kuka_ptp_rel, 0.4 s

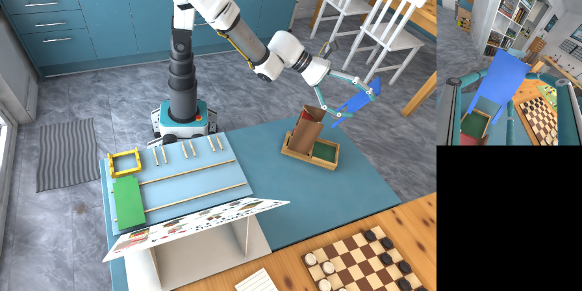R joints 18 123 -53 121 -21 -35 -127, 559 -625 1061, 85 -39 -34, -42 -91 0, 92, tips 0 -63 204, 40 25 199, -39 26 199. Torso joints 297. Base. Camera 47 -1192 1572, 10 61 -78, 99 -7 7

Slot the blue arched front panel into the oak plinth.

PTP_REL {A1 -0.82, A2 -3.85, A3 -1.29, A4 -1.06, A5 -2.38, A6 -2.45, A7 -0.36}
GRIP(76.7)
